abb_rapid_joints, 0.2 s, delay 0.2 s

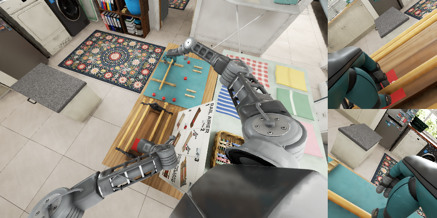R joints 48 59 -48 46 113 -48 -61, 631 -583 958, 16 7 -98, 91 38 18, 28, tips 15 25 125, 23 68 126, 6 69 125, -10 40 66. L joints 65 7 -108 119 28 -115 131, 317 -34 943, 8 3 -100, -94 -34 -9, 9, tips 15 -34 124, 23 -58 125, 6 -58 125, -10 -43 55. Torso joints 446. Base. Camera 200 -45 1588, 28 -31 -91, -74 -67 0
T_ROB_R: MoveAbsJ [48.1,58.6,-48.4,46.0,113.1,-47.8,-60.6], vmax, fine, tool0;
T_ROB_R: g_MoveTo 28.1;
T_ROB_R: Set_thumb [14.7,25.2,124.6];
T_ROB_R: Set_index [23.4,68.0,125.7];
T_ROB_R: Set_middle [5.9,68.6,125.0];
T_ROB_R: Set_ring [-10.0,40.3,66.0];
T_ROB_L: MoveAbsJ [65.3,7.4,-107.7,118.9,28.2,-115.1,131.2], vmax, fine, tool0;
T_ROB_L: g_MoveTo 9.2;
T_ROB_L: Set_thumb [15.1,-33.7,123.7];
T_ROB_L: Set_index [23.2,-57.9,125.1];
T_ROB_L: Set_middle [6.2,-57.8,125.5];
T_ROB_L: Set_ring [-10.0,-43.4,55.3];
Set_torso [446.0];
Set_base [0.0,0.0,0.0];

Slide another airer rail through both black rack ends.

T_ROB_R: MoveAbsJ [48.1,58.7,-48.4,46.3,113.1,-47.7,-60.4], vmax, fine, tool0;
T_ROB_R: g_MoveTo 28.6;
T_ROB_R: Set_thumb [14.9,25.2,124.6];
T_ROB_R: Set_middle [5.9,68.5,125.0];
T_ROB_R: Set_ring [-10.0,40.3,66.4];
T_ROB_L: MoveAbsJ [66.5,8.3,-108.7,120.8,29.2,-115.2,132.8], vmax, fine, tool0;
T_ROB_L: g_MoveTo 0.0;
T_ROB_L: Set_thumb [18.2,-56.5,114.8];
T_ROB_L: Set_index [21.9,-46.7,120.4];
T_ROB_L: Set_middle [5.4,-46.4,119.3];
T_ROB_L: Set_ring [-9.9,-43.4,55.2];
Set_torso [445.2];
Set_base [0.2,0.1,0.0];
